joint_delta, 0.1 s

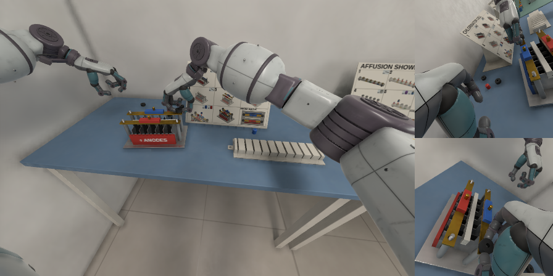R joints 122 -1 -76 71 100 -70 -31, 710 342 110, 0 0 -100, -18 98 0, 12, tips 23 35 133, 26 81 135, 9 55 93. L joints 4 98 34 76 135 -68 -61, 689 672 153, 11 -10 -99, -70 70 -14, 18, tips 25 -32 134, 25 -85 135, 9 -55 92. Torso joints 282. Camera 256 31 419, 71 28 -65, 37 -93 0

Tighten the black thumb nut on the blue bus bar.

R500500499502499501502505t500496500i502505500m500500499 L500500500500500500500501t500500500i500499500m500500500
